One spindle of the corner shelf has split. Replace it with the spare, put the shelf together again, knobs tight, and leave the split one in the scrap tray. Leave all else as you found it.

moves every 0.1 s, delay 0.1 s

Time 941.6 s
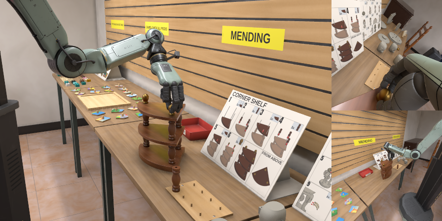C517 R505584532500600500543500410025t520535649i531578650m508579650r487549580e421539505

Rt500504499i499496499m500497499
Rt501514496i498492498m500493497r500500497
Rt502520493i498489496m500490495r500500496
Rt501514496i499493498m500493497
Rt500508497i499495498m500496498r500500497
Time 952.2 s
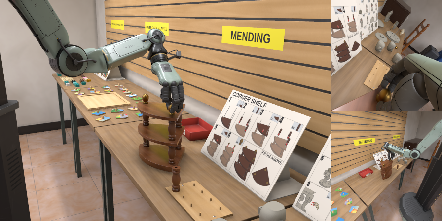C517 R505584532500600500540499408028t519533648i531579650m509579650r487549579e422538505

Rt500500501i500498500m500498500r500500501
Rt500496501i500497501m500496501r500500501
Rt500504499i499500500m500498500r500500501
Rt502525491i498490496m499489495r500500497
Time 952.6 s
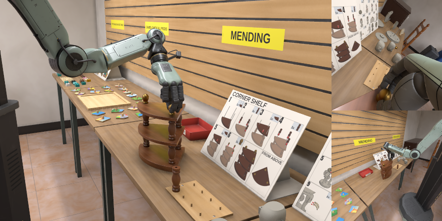C517 R505584532500600500540499408025t520533649i531577650m508576650r487549580e422538505

Rt503534488i498486495m499486493
Rt502525491i499491497m499490495r500500496
Rt503527490i499489497m500488495r500500497
Rt503527490i499488496r500500497
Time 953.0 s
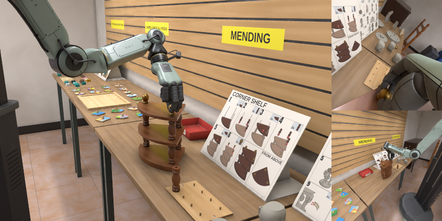C517 R505584532500600500540499408019t520537648i530575649m507575649r487549576e422538505

R500499499500497500500t503530489i499487496m500487494r500500497
R500500499500492500500t503530488i498487495m499486494r500500497
R500500499500487500500t502528489i498488496m499488494r500501497
R500500499500483500500t502525491i498490497m499489495r500501497
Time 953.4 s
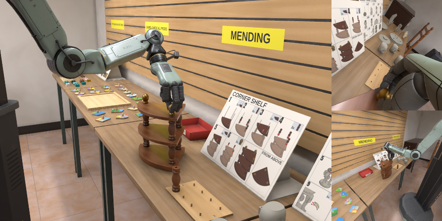C517 R505584532500600500547499412019t520537648i530575649m508575649r487549572e420539504

R500500498500482500500t502523492m500490496r500501497
R500500498500481500500i499491497
R500500499500481500500t501522492m500491496r500501498
R500500499501481500500t501521493r500502499
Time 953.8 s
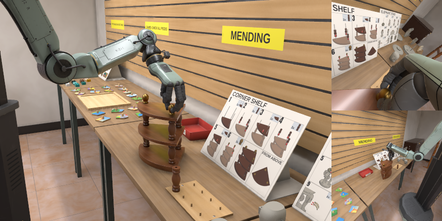C517 R505584532500600499570500429019t521537648i531575649m508575649r487550569e414542499

R501500499501481500500t501520493i498491497
R501499499500481500500t501521493
R500499499500481499500t501522492
R500499499500481499500t501525492i499490497m500490496
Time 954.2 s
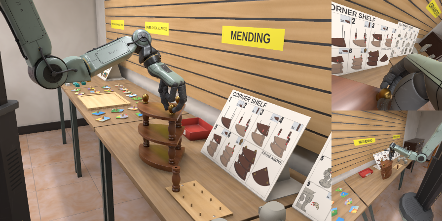C517 R505584532500600500588500452019t520537648i530575649m508575649r487552568e409545494

R500499499500481500500t501525491
R501499499501481500500t501528490i498486496m499487495
R501499499501482500500
R500499499500481500500
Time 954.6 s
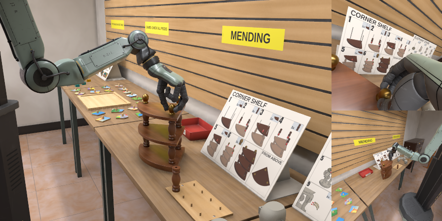C517 R504584532500600500598500479019t520537648i531575649m508574649r487552568e404547489

R500499499500481499500t501525491i498488496m500489496
R500500499500481499500t500523493i498489497m500490497
R500500499500481500500t500521494i499490497m500491497
R501500499501481501500t500519494i499491497m500492497
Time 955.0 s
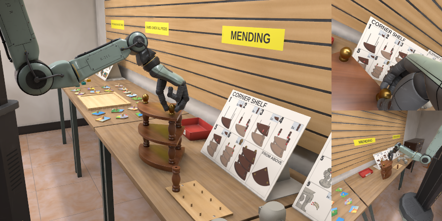C517 R504584532501600500600499508019t520537648i530575649m507574649r487552568e401548485

R501500499501481500500t499516495i499492497m500493497
R500500499500482500500t499514496i499493498m500494498
R500500499500482500500t499513496i499494498m500495498
R501500499500481500500t499515496i498493498m500494498
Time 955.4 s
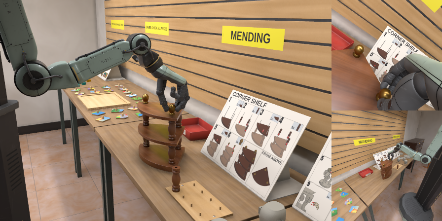C517 R504584532500600500594500535019t520537648i531575649m508575649r487552568e401548483

R501501499500481500500
R501501500500481500500t499516495i498492497m500493497
R501501499500481500500i499492498
R501501499501481501500
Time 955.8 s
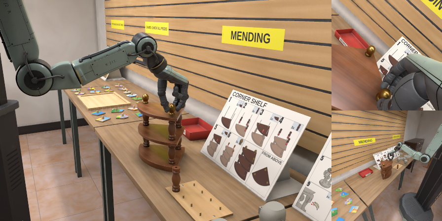C517 R504584532501600500579500561019t520537648i530575649m508574649r487552568e404547483

R501500500500481501500t499518494i499491497m500492497
R501500500500481500500
R500500500500481500500
R500500500500481500500t500519494
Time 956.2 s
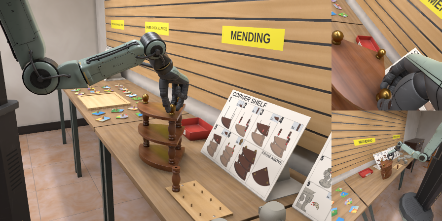C517 R504584531500600500559500581019t520537648i531575649m508575649r487552568e409546482

R500500500500481501500t500519494i498490497m500491497
R501500500500481501500
R501500500500481500500
R500500500500481500500
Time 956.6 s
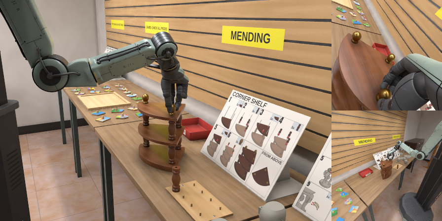C517 R505584531500600500533500595019t519537648i530575649m508575649r487552568e416544483

R501501500500482501500
R501501500500482501500
R500501500500481500500
R501501500500481500500
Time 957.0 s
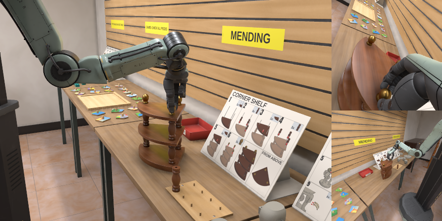C517 R505584531500600500504500600019t519537648i530575649m508575650r487552568e424541484

R501501500500482501500t501518495i499491498m500492497
R501501500499482501500
R501501500499481500500
R500501500500481500500t500516495m500493497
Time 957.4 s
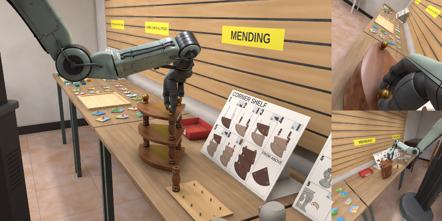C517 R505584531500600500476500597019t520537648i531575650m508575650r487552568e433537486

R500501500500482501500t500514496i498492498m500494498
R500501500499482501500t500513497i498493498
R500500500499481500500t500512497m500495498
R500501500500482500500t500511497i499494498
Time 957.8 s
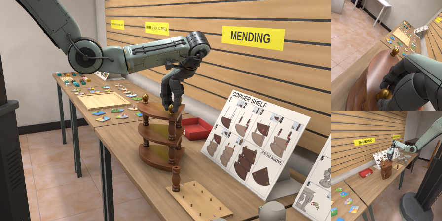C517 R505584531500600500449500586019t519537648i530575650m508575650r487552568e441532488

R500501500500485500500t500510497m500496498
R500500500500489500500t500509497i499495498
R500499500499494500500t501511497i499494498m500495498
R500498500t501514496i498492498m500493498
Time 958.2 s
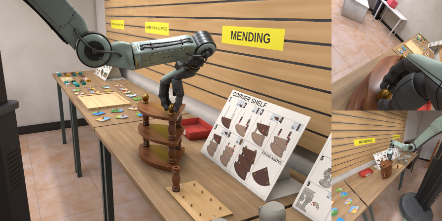C517 R505584531500600500432499574020t519537648i531575649m508575649r487552568e446528491

R500498500500500500500t502519494i498490497m500491497
Rt502520494i498489497
R500498500t502519494
Rt502518495i499490497m500492497
Rt501514496i499493497m500494497
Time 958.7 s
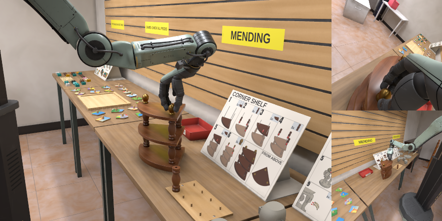C517 R505584531500600500432500573019t519537648i530575650m508575650r487552568e446528491

R500499500t500505499i499497499m500498499
R500500500t499500500i499500500m500501500
R499500500t500499500i500501500
R499501501500501500500m500501500
R499501501500507500500t500499500i500501500m500501500
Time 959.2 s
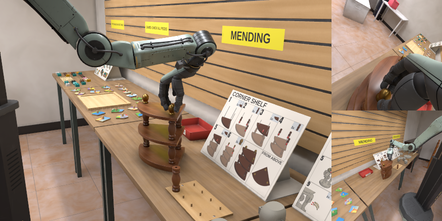C517 R505584531500600500432500574023t519535649i530577650m508576650r487552568e446528491

R499500500500516500500t500498500i500503500m500503500
R499500500500525500500t500494500i500507500m500507500r500499503
R499500500500533500500t500489500i500510500m500510500r500497507
R499500500500537500500t500492500r500497508
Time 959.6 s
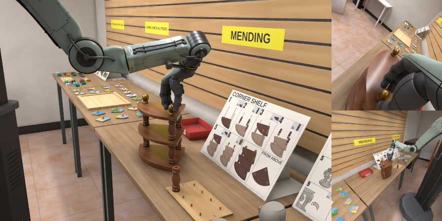C517 R505584532500600500457500590032t519531649i531581650m508581650r487551569e441532489

R499500500500537500500m500505500r500498507
R500501500500537499500r500500505
R500501500500538499500i500501500r500500503
R500500500501537499500r500500502
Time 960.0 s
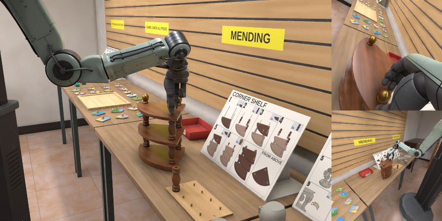C517 R505584532499600500514501599045t519524649i531588650m508588650r487549578e425541484

R500500500500537499500
R499500500500535499500
R500500500500533499500
R500501500500532499500
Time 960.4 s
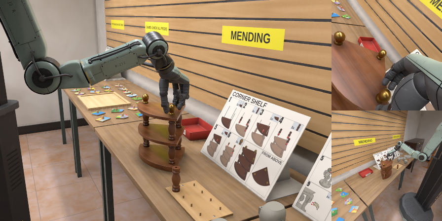C517 R505584532499600501564500577045t519524649i531588650m508588650r487548580e410546483

R500501500499531499500
R500501500499530500500
R500500501499529500500
R500500501499529499500
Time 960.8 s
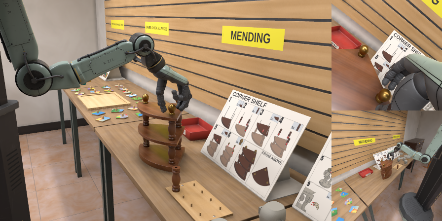C517 R505584532499600501592500538045t519524649i531588650m508588650r487548580e402548483

R500500501499530499500
R499500500500531500500
R500500500500531500500
R500501500499533500500
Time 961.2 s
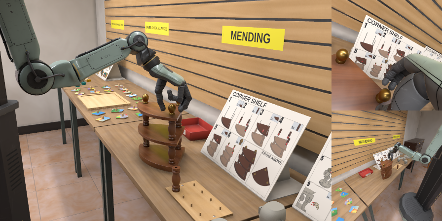C517 R505584532500600501600500492045t519524649i531588650m508588650r487548580e402548486

R500501501499535501500
R500500501499536501500
R501500501499537501500
R500500501499537501500
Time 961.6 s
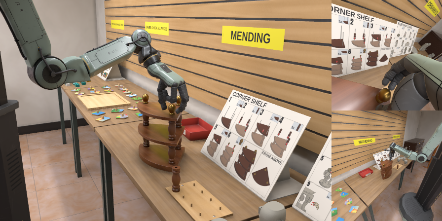C517 R505584532501600501581500441045t519524649i531588650m508588650r487548580e408545493

R500500501499535501500
R500499500499528501500
R500499500499520501500
R500499500499510501500
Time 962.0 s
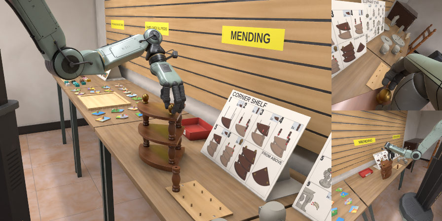C517 R505584532501600500545500411045t519524649i531588650m508588650r487548580e419540503

R499500500500503501500
R499500500
hold
Rt500502500i500499500m500498500
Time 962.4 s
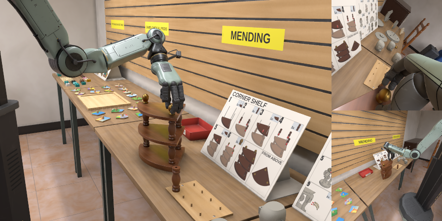C517 R505584532501600500539500408045t519524649i531588650m508588650r487548580e422538505

Rt500506500i500495500m500494500
Rt500509500i500492500m500491500
Rt500511500i500490500m500490500
Rt500504500i500494500m500495500
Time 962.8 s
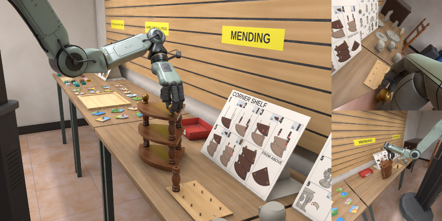C517 R505584532500600500539500408032t519531649i531582650m508581650r487548580e422538505

Rt500503500i500496500m500496500
Rt501504499m500498499
Rt502519494i499492497m500491496r500500497
Rt504532488i498485495m499485493r500500496
Rt504535485i498484494m499484492
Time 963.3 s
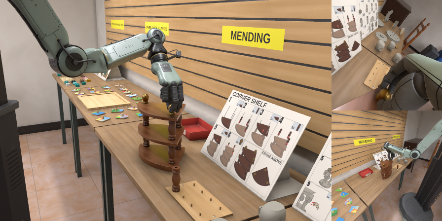C517 R505584532500600500540500408021t520536648i530576649m508576649r487548579e422538505

Rt504534486i498484495m499483493r500500497
Rt504533487m499484494r500500497
Rt503531488i497485495m499485494r500500497
Rt503528490i498487496m500487495r500500497
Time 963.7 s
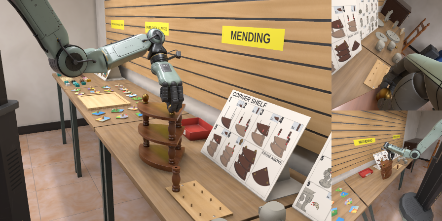C517 R505584532500600500540500408018t520538648i531575649m508574649r487548574e422538505

Rt502523492i498490497m501490496r500501497
R500499499500499500500t501517495i499493498m501493497r500501497
R501500499500495500500t501515496i499494499m500494498r500501497
R501500499500491500500t500513496i499495498m500495498
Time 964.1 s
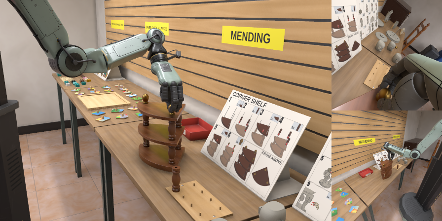C517 R505584532500600500540500408019t520537648i531575649m508574649r487549570e421538505

R500499499500487500500t500512497i499496499r500501498
R501499499500483500500t500511497m500496499r499502499
R501500499500481500500t500514496i499495498m500495498
R500500499500481499500t501516495i499494498
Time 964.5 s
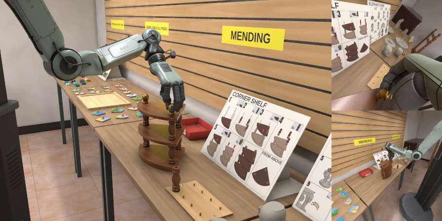C517 R505584532500600500557500418020t520536648i531575649m508574649r487551568e417541502

R500500499500481499500
R501500499500481500500t501517495m500494497
R501500499500481500500t501519494i499492498m500492497
R501499499501481500500t501521494
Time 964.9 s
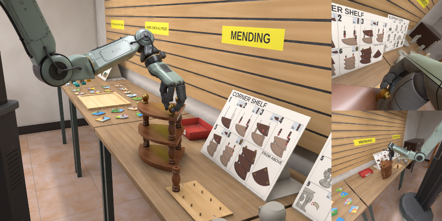C517 R505584532500600500578500438019t520536648i531575649m508574649r486552568e411544496

R501499499501482499500
R501500500500482499500
R501500500500481500500t500519494i498493498m499493497
R501500500500481500500t500516495i498494498m499494497
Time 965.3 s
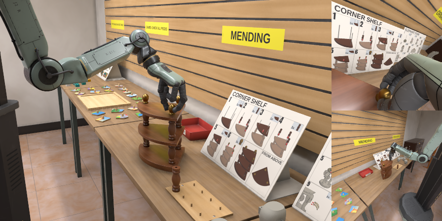C517 R505584532500600500593500462019t520537648i531575649m508574649r486552568e406546491

R501500500501481499500t500514496i499495498m500495498
R500500499501481500500m500496498
R500500499500481500500
R501500500500481500500t500516495i499494498m500494498
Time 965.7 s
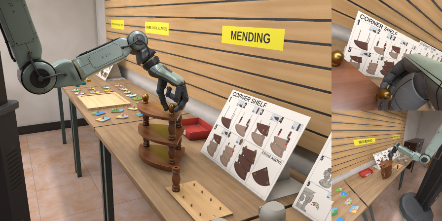C517 R504584532500600500600500491020t520536648i531575649m508574649r486552568e403547487

R501500500501481500500t500518494i498493498m500493497
R501500500501481500500t500519494i498492498
R501500500500481499500t500520494m500492497
R501500500500481499500i499491497
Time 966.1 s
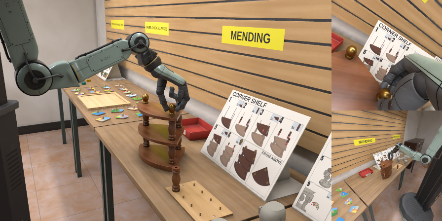C517 R504584532500600500598500520019t520537648i530575649m508574649r486552568e401548484

R501500500501482500500
R501500500501482500500
R501500500500481500500
R501500500500481500500t500518494i498492498m500493497
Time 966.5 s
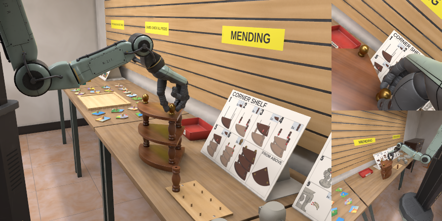C517 R504584531500600500589499547019t520537648i531575649m508574649r486552568e402548483

R500500500500481500500
R500500500500481501500
R501500500501481501500
R501500500501481500500
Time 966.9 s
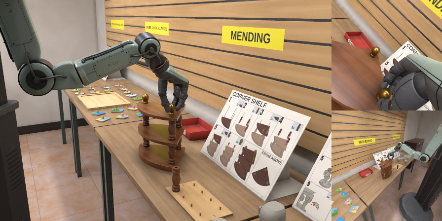C517 R504584531500600500571500570019t519537648i530576649m508575649r486552568e406547482

R500500501500481500500
R500500501500481501500
R500500501500481501500
R500500501500482500500
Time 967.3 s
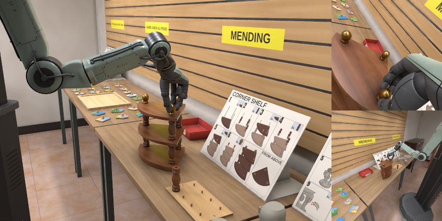C517 R504584531500600500548500588019t519537648i530575649m508575649r486552568e413545483

R500500501500482500500
R500500500500481500500
R500500500500481501500
R501500500500482501500
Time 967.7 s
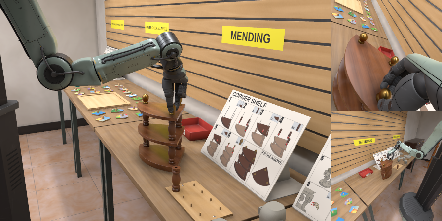C517 R505584531501600501521499598019t519537648i530575649m508575649r486552568e420543483

R501500500500482500500
R500500500500481500500
R501500501499481500500
R501500501499482500500
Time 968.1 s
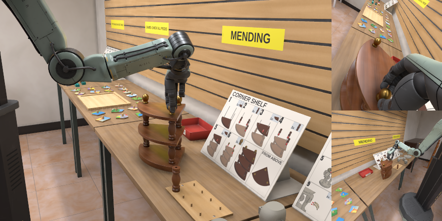C517 R505584531500600501492499600019t519537648i530575649m508575649r486552568e429539485

R500500500500482500500
R500500500500481501500t501519494i499491497m500492497
R500500500500482501500
R500500500500482500500
